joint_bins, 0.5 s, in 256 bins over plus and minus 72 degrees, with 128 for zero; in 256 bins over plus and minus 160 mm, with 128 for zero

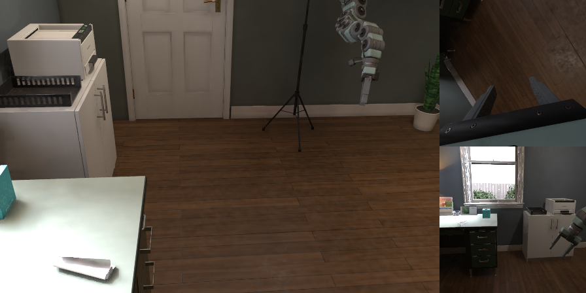R joints -30 12 29 16 33 -28 -63, 798 -89 875, 46 -17 -87, -81 31 -49, 74. Torso joints 302. Base. Camera 2421 -861 1565, -87 7 -49, 7 100 2

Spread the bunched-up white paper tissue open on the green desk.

128 128 128 128 127 128 128 178 128 128 128 128
